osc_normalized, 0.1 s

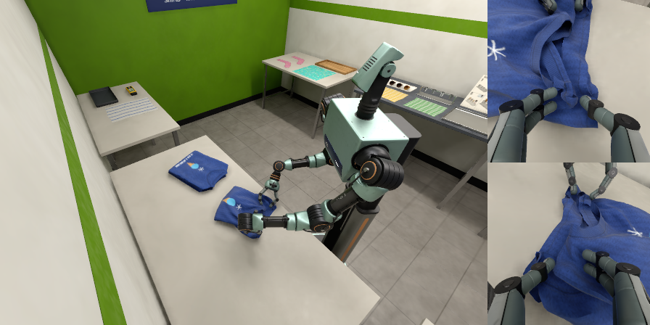R 384 -75 828, 35 66 -66, 94 -26 24, 41, tips 0 -29 146, 12 28 147, -12 30 147. L 478 97 842, -17 -41 -89, -83 55 -10, 33, tips 0 25 145, 12 -25 146, -12 -25 146. Base. Camera 538 749 1895, -2 -75 -67, -100 3 0

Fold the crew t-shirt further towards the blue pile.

[-0.005, 0.005, -0.003, 0.000, 0.000, 0.000, 0.78, 0.000, 0.053, -0.020, 0.000, -0.040, -0.013, 0.000, -0.040, -0.012, 0.000, 0.000, 0.000, 0.000, 0.000, 0.000, 1.00, 0.000, -0.059, -0.029, 0.000, 0.047, -0.016, 0.000, 0.040, -0.016, 0.000, 0.000, 0.000]
